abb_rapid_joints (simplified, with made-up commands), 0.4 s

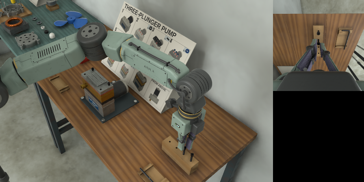R joints 9 105 93 71 -105 -92 7, 663 -438 97, 0 0 -100, -100 -6 0, 9. Torso joints 616. Base. Camera 246 -791 826, 41 60 -69, 82 -57 -1
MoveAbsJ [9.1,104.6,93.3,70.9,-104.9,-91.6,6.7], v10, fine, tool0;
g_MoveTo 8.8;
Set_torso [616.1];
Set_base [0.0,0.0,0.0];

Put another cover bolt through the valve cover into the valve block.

MoveAbsJ [9.5,106.2,91.5,69.2,-105.7,-94.2,7.3], v80, fine, tool0;
g_MoveTo 6.3;
